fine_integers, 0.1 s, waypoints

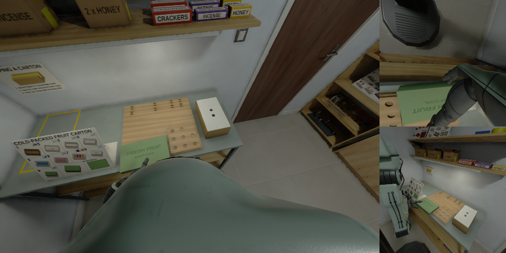R 342 206 125, 83 -34 -44, -26 46 -85, 115, tips 19 -13 147, 31 126 149, 8 126 149, -13 49 80. Base. Head -12 57. Camera 98 -14 869, 53 -11 -84, -20 -98 0
34214,20642,12488,-8978,19902,-9922,11520,1938,-1300,14745,3067,12555,14907,831,12603,14941,-1339,4860,7961,0,0,0,-2027,9995

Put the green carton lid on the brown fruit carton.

33623,20790,11766,-11093,18131,-10017,11454,1932,-1304,14744,3067,12464,14903,835,12593,14944,-1336,4876,7885,-66,-1,5,-2047,9992
